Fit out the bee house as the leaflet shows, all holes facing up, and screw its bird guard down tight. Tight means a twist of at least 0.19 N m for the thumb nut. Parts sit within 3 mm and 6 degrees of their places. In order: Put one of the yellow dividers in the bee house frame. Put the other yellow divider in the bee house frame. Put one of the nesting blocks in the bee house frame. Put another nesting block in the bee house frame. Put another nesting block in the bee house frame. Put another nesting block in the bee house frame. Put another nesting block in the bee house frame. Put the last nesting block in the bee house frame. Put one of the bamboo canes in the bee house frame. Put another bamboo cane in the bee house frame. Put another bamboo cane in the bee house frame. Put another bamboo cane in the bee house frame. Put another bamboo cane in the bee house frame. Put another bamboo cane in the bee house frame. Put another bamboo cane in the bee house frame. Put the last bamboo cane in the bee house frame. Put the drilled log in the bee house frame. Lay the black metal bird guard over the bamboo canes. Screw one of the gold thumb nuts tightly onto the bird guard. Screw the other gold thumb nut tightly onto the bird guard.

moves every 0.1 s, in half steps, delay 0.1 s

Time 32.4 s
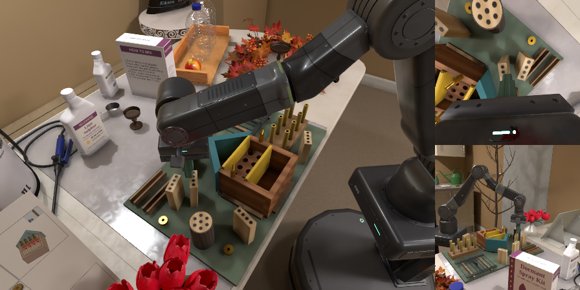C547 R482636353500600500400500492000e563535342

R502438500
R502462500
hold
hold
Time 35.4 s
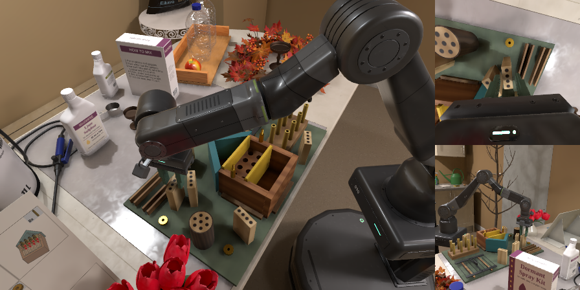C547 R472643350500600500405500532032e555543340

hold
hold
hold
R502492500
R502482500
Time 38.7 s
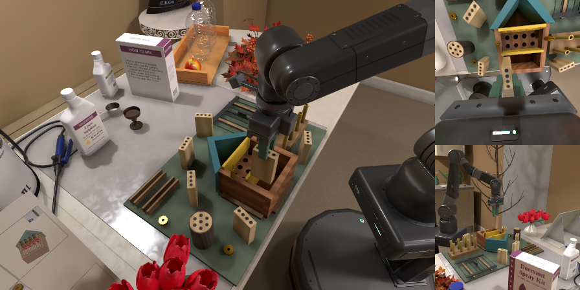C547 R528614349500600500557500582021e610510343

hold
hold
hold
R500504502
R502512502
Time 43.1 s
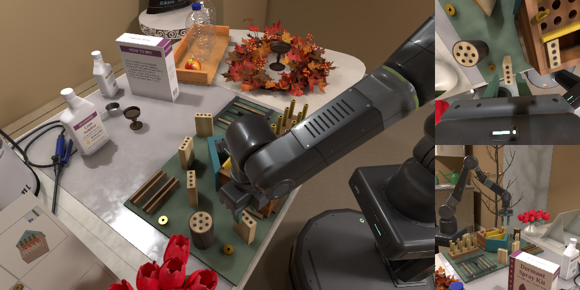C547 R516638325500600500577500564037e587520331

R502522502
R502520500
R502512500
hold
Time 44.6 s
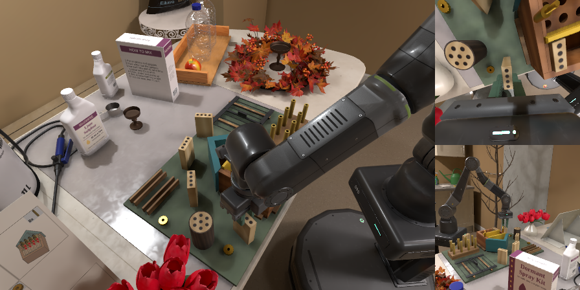C547 R516642325500600500577500564021e585521330

R502436500
R502430500
R500438500
R500462500
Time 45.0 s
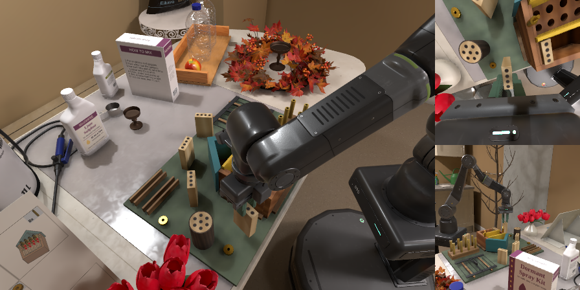C547 R516629325500600500577500564021e593517333

hold
hold
hold
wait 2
R502500502
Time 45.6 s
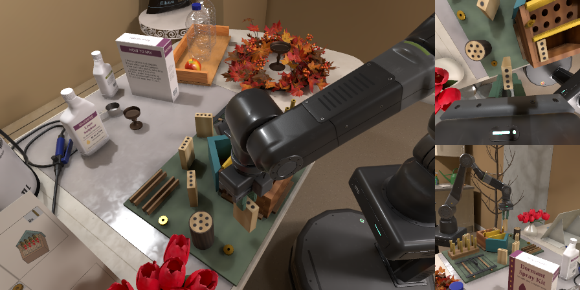C547 R516626325500600500577500564021e593516333

hold
hold
hold
R506464508500498500500
R513434522500494500500
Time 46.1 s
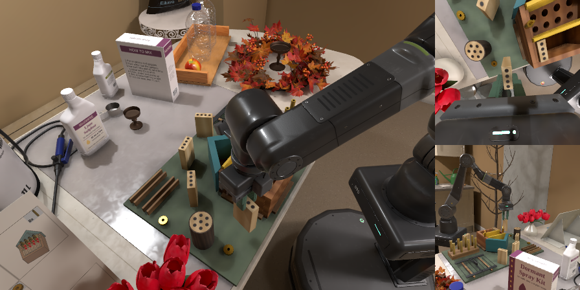C547 R516626325500600500577500564021e593517333

R532432557500484500500
R545450588500476500500
R552474602500474500500
R553494598500474500500
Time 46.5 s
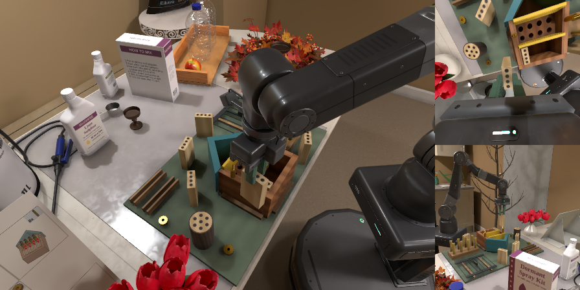C547 R522613336500600500570500572021e604512339

R539502575502480500500
R526504549502486500500
R511510524
R504516508
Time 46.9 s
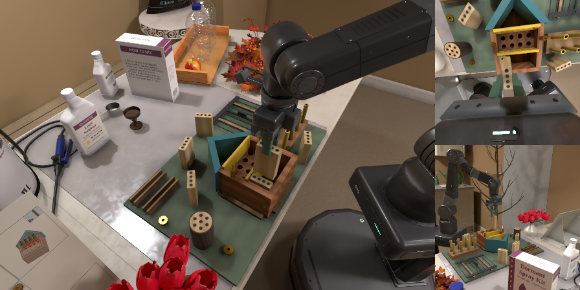C547 R531613352500600500558501582021e612510344

R502512500
R502504498
hold
hold
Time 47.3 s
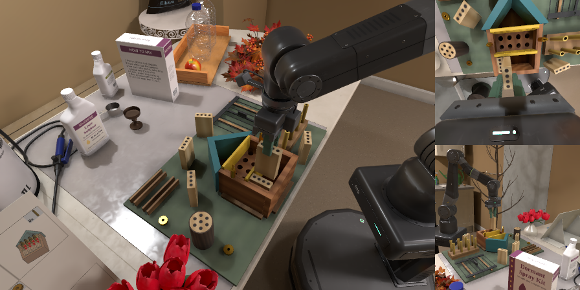C547 R532615353500600500557500582021e611510345

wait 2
R500506500
R500512502
R500516502
R502520500500498500500
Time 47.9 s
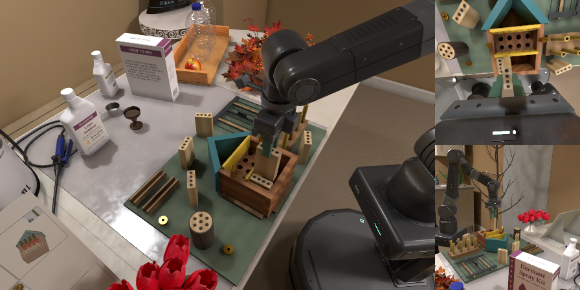C547 R531617354500600500557500582021e610510344

R502530500
R500538500
R500550498
R500558496
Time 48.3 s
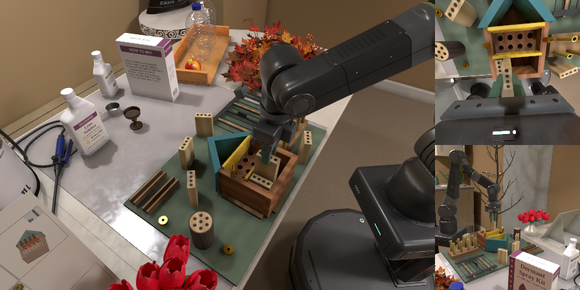C547 R531626353500600500557500582021e605512344

R500558498
R500548500
R500532500
R502520500
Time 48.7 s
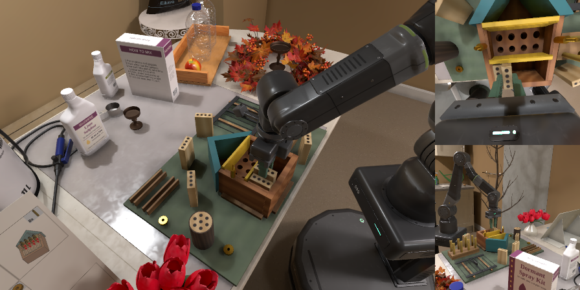C547 R531636353500600500557500582021e598514343

R502508500
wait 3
R502500500500500500515
R502500500500500500509
hold
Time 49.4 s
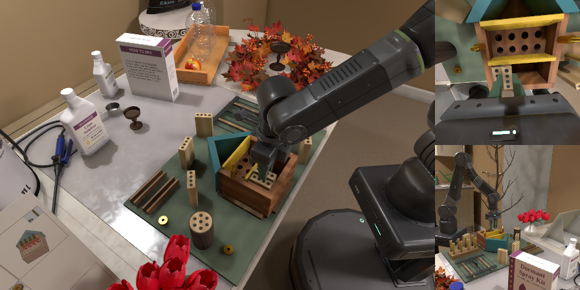C547 R531638353500600500557500582021e596514343

hold
hold
hold
R500496500
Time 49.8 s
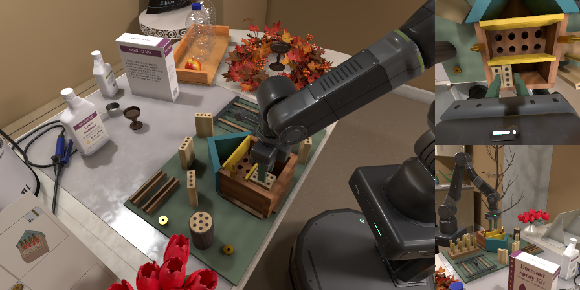C547 R531638353500600500557500582030e596514343

R500486500500502500500
R496474500500504500507
R480456497500512500500
R458442497500524500500
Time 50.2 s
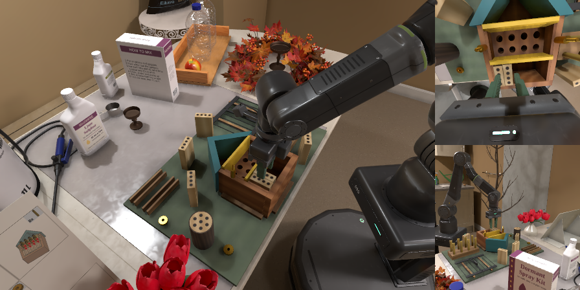C547 R529633353500600500560500580030e599514343

R428448497500540500500
R404466499500552500500
R388484496500560500500
R384494496500562500500
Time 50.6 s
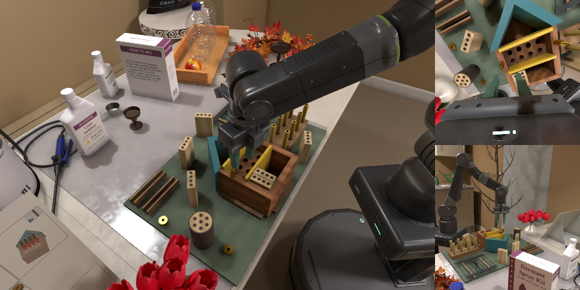C547 R513625353500600500582500558037e593516343

R386504498500562500500
R394512498500558502500
R416522499500548502500
R442532500500534502500
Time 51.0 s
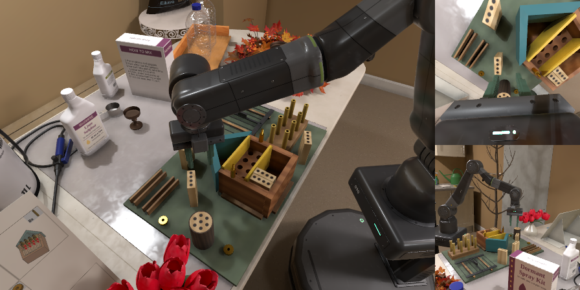C547 R486627352501600500599499513037e570529342

R470540501500518502500
R492544500
R502538500
R502526500
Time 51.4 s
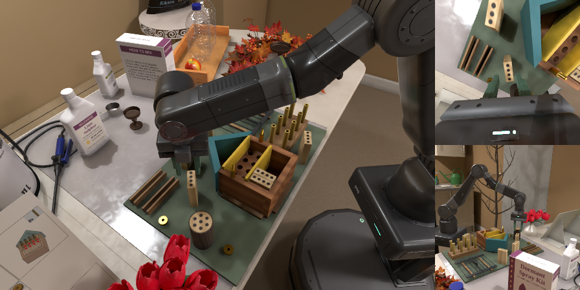C547 R482635353500600500600500504037e564533342

R502512500
hold
hold
hold
hold
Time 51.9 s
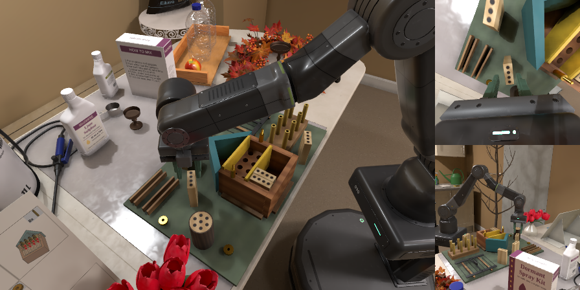C547 R482638353500600500600500505037e563535342

R506508500500496500500
R508518500500494500500
R508524500
R504522498
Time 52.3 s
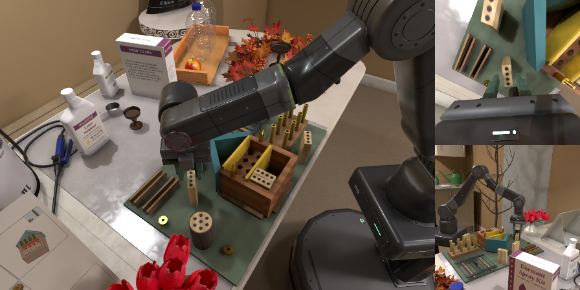C547 R483641353500600500600500507037e563535342

R502512498
R502502500
hold
R502498500500500500464
hold
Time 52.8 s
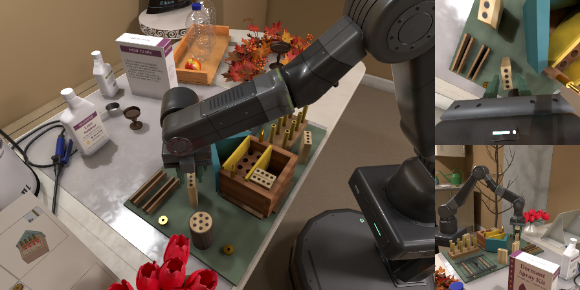C547 R484643353500600500600500507037e562536342

hold
hold
hold
hold
R502494500
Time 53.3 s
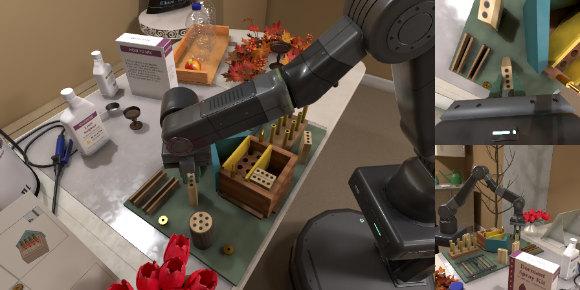C547 R483643352500600500600500507021e562536342

R502484500
R502464500
R502442500
R502430500
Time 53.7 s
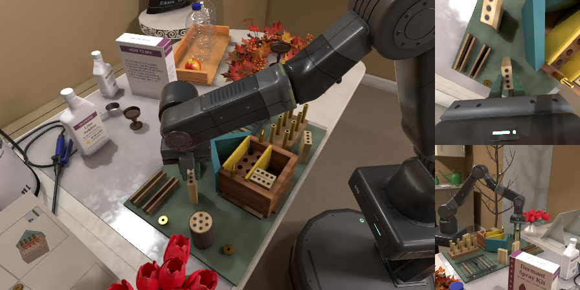C547 R484636352500600500600500507021e565533342

R502432500
R502450500
R502476500
hold
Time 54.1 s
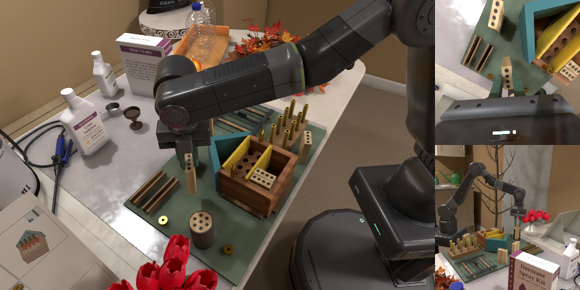C547 R484626353500600500600500507021e568530342

hold
R504464500500498500500
R510428502500496500500
R532404511500488500500
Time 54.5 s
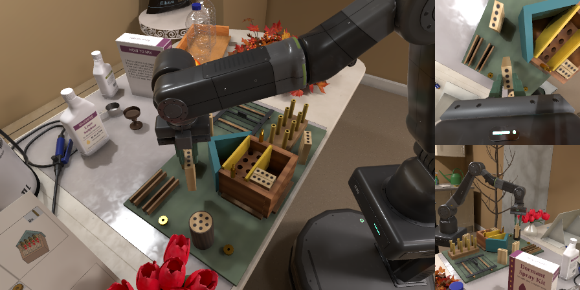C547 R484621353500600500600500509021e569530342

R557402520500476500500
R587426527500462500500
R611460534500454500500
R621490538500450500500
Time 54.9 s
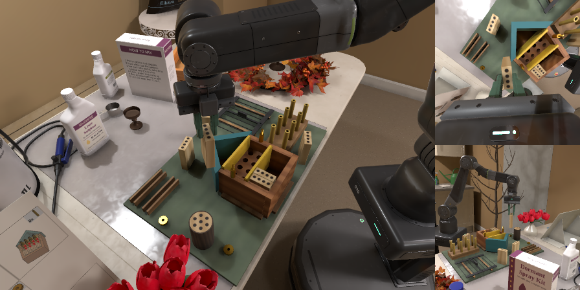C547 R502603358499600500594501534021e590517345

R625508540500448498500
R625518538500446498500
R623520538502448498500
R611520536502454500500
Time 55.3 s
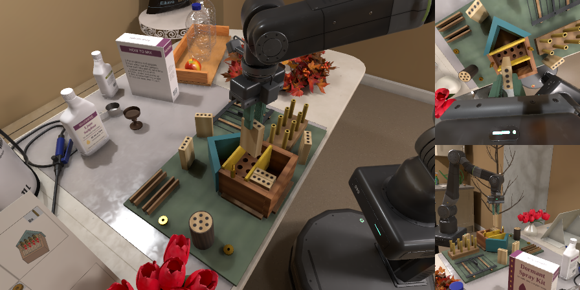C547 R526606365500600500576501565021e606511347

R593522531500460500500
R559526520500474498500
R528530509500488498500
R510530502
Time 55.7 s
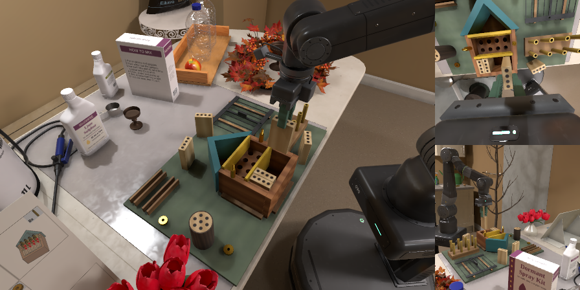C547 R543611370500600500558500581021e621508348

R504524500
R500512500
hold
hold
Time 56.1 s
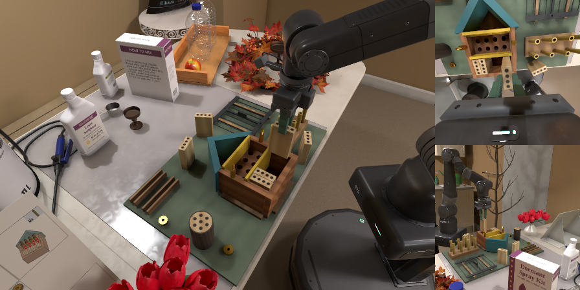C547 R543615371500600500557500582021e619509348

hold
hold
hold
R500500498
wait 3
R504506500500498500500
R504512498
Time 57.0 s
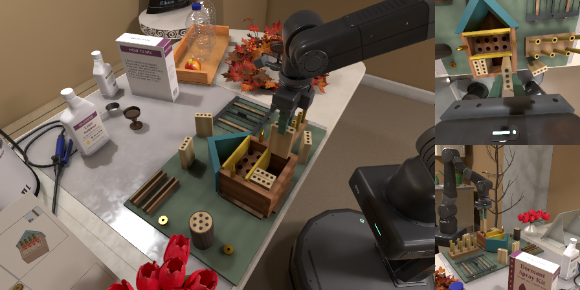C547 R543615370500600500557500582021e618509348

R504516500
R502522500
R502532500
R500544500
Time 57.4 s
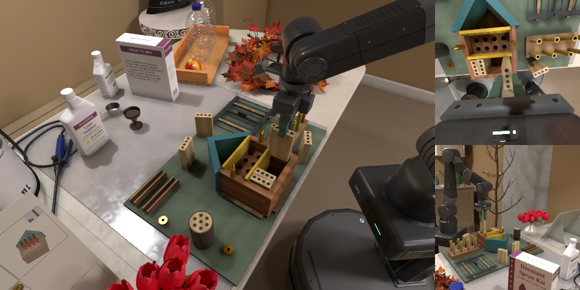C547 R543619370500600500557500582021e617509348

R502556502
R504564502
R504562502
R502552500
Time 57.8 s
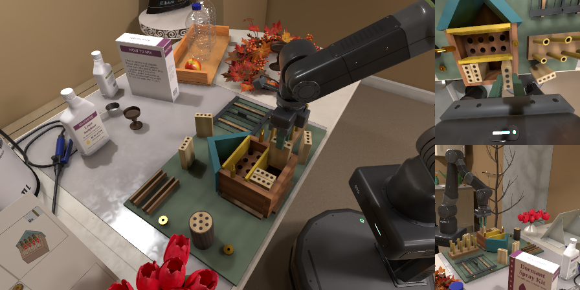C547 R544633371500600500557500582021e606511349

R502536500
R502520498
R502508498
hold
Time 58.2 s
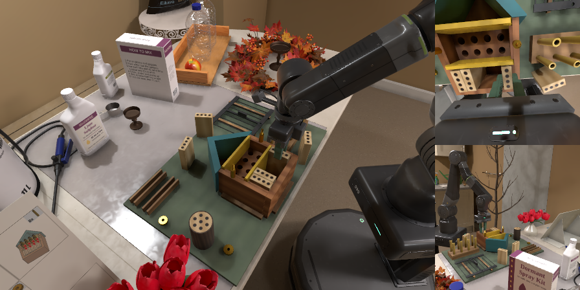C547 R544640371500600500557500582021e602512350

hold
R500498500500500500515
R500498500500500500509
R502500500
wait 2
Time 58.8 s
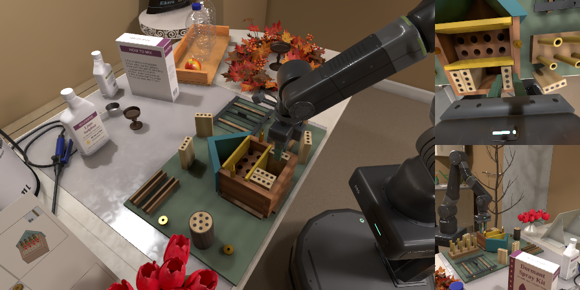C547 R544640371500600500557500582034e602513350

hold
R502496500
R502486502500502500500
R506474504500508500507
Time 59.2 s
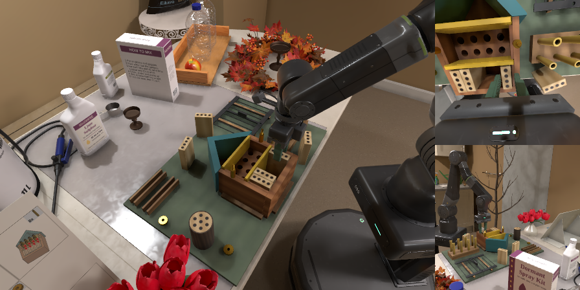C547 R544639371500600500557500582030e603512350

R519462515500528500500
R537456527502550500500
R553468540502570500500
R558484546500582500500
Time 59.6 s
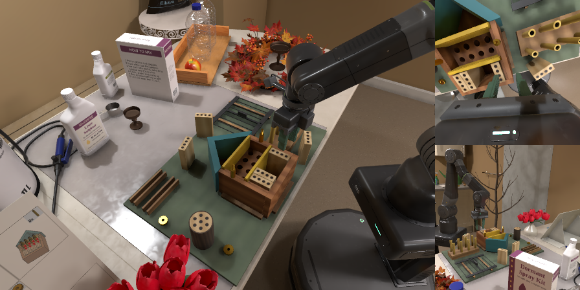C547 R549632375500600500577500564037e610510350

R560496548500586500500
R560502546500584500500
R553506538500574500500
R541510531500560500500
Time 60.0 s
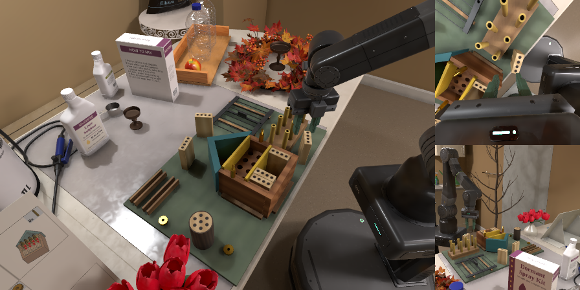C547 R563631385500600500600500505037e620509351

R525518519502538498500
R514526508502518498500
R506528502500506500500
R502522502
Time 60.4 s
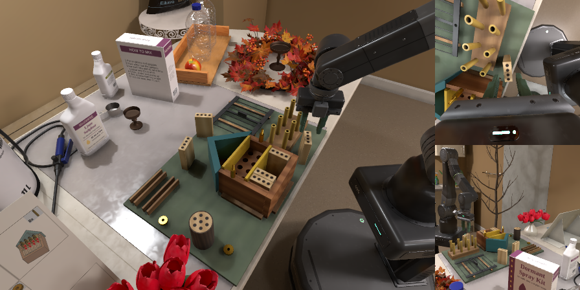C547 R568636389500600500598500480037e619509352

R500512500
hold
hold
hold
R500510498
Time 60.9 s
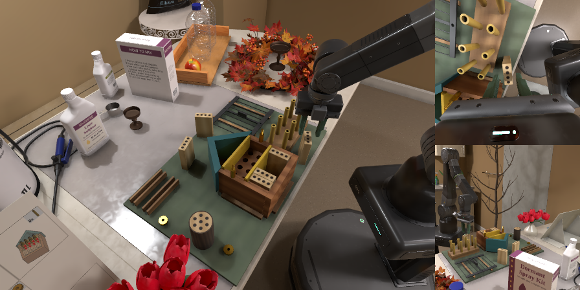C547 R568638389500600500598500480037e616509354

R500520498
R500524498
R500520498
R502512498
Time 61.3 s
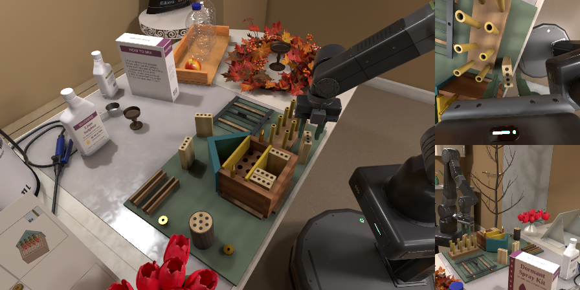C547 R568642389500600500598500480037e613510355

hold
hold
R500498500500500500464
hold
R500500500
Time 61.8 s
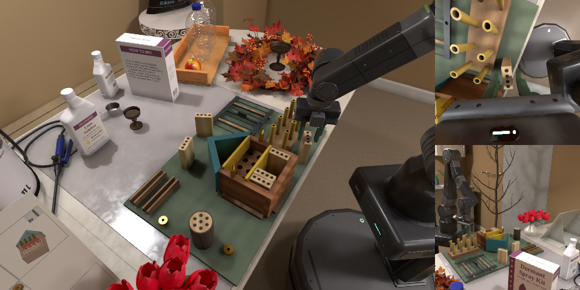C547 R568643389500600500598500480037e612510355

hold
hold
hold
R500498498
R500490500
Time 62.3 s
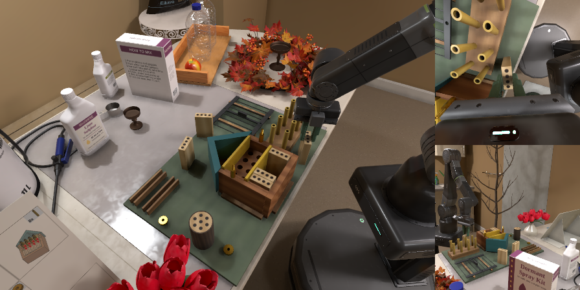C547 R568643389500600500598500480021e611510355

R502476500
R502454500
R502438498
R502434498
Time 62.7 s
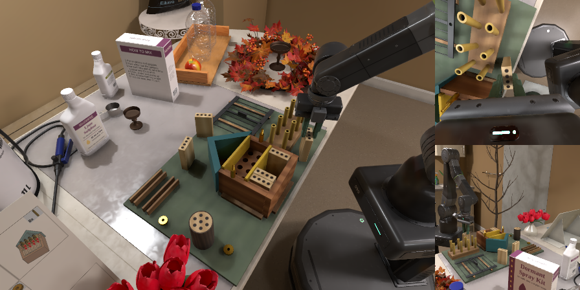C547 R568636389500600500598500480021e620508352

R500440500
R500464500
R500488500
hold
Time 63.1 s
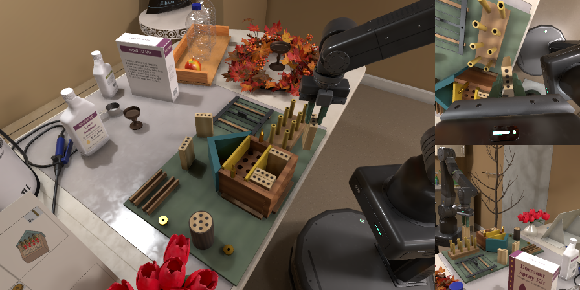C547 R568626389500600500598500480021e627508350

hold
R494468492500490500500
R483436483500478500500
R461434465502452500500
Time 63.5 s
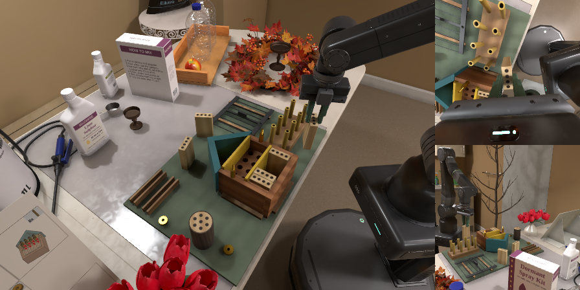C547 R567621388500600500599500486021e631507348

R440452450500426500500
R426474439500412500500
R424492435498410500500
R430500437498414500500
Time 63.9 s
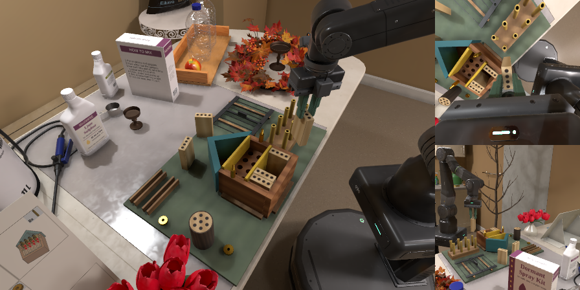C547 R555612379500600501595500532021e629508348

R438502446498422500500
R455502460500442500500
R471504475500464502500
R486510488498484502500
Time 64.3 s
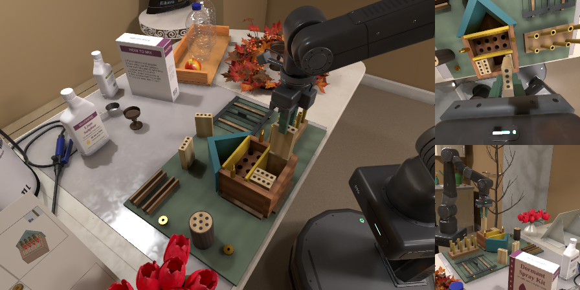C547 R542613367501600501563499578021e620508347

R498516496
R502512500500500500500
hold
hold
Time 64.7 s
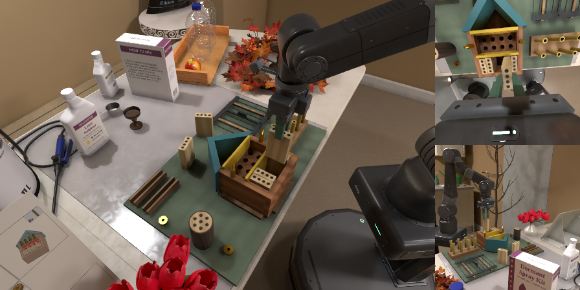C547 R540615366500600500557500582021e617509347

R500504498
R498510498
R500516498
R502520500
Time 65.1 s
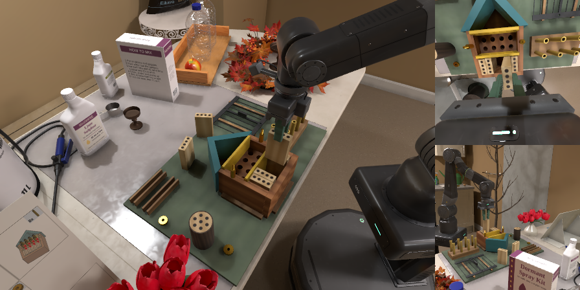C547 R540617366500600500557500582021e616509347

R502528500
R502536500
R504550502
R504560502
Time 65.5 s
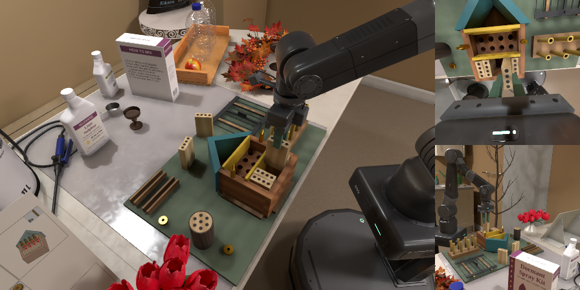C547 R540626366500600500557500582021e611510347

R504560502
R502550500
R502534500
R500520500
